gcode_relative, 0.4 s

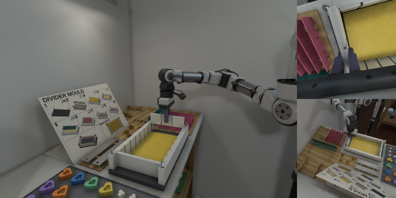R 732 -12 95, 0 -1 -100, -1 100 -1, 11. Base. Camera 481 731 397, 42 -88 -24, -91 -42 -3

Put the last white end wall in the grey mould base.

G91 G1 X-0.7 Y-1.1 Z-13.2 A0.0 B0.0 C0.0 S0.1
